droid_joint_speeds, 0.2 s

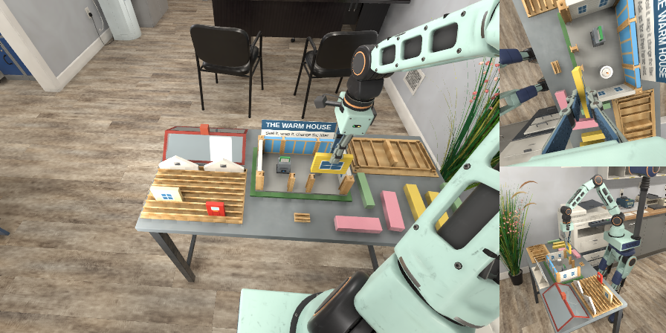R joints 47 31 48 109 -28 53 -77, 478 -74 205, 0 0 -100, 100 1 0, 13. Torso joints 404. Base. Camera -5 141 729, 63 5 -78, 7 -100 0

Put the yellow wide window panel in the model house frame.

[0.02, 0.12, -0.11, -0.01, -0.10, -0.11, -0.05, 1.00, 0.000, 0.000, 0.000, 0.00]
